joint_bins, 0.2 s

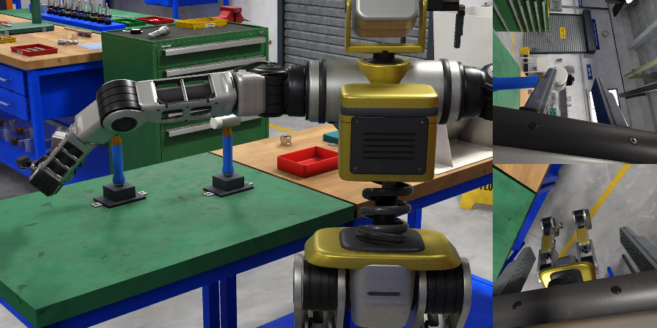R joints 119 35 -71 105 -54 115 -97, 316 -129 413, 0 0 -100, 0 -100 0, 110. L joints 87 113 -135 66 54 75 -59, 260 688 201, 98 -4 19, -19 -18 97, 47. Torso joints 403. Base. Camera -1504 145 689, 95 8 -30, 8 -100 -1

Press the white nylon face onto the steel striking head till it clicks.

128 128 128 128 128 128 128 255 127 130 129 127 127 131 130 108 128 128 128 128
